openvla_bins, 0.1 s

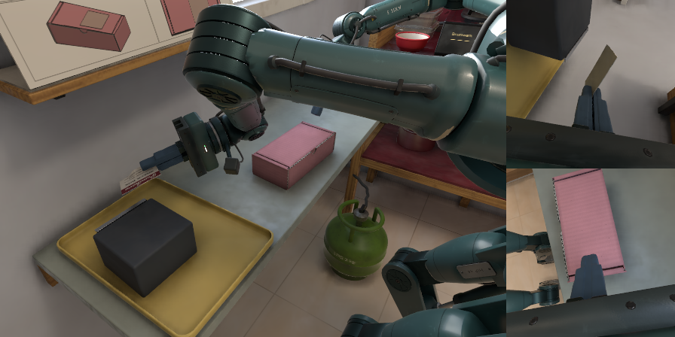R 158 -144 835, -34 93 13, -77 -36 53, 0. L -192 -4 617, -88 43 -21, -20 -74 -64, 0. Base. Camera 475, -2 -82 -58

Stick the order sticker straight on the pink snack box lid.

128 128 128 128 128 128 1 132 126 131 130 138 133 0 128 128 128
